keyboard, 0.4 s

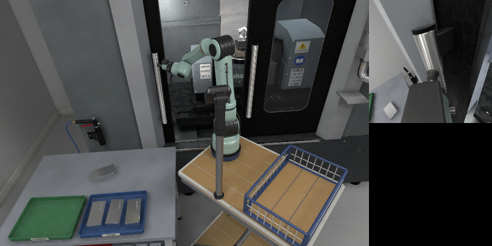R -221 646 1491, -85 0 53, 53 0 85, 40. Camera 1208, -4 60 80, 100 7 0

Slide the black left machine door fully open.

> a10
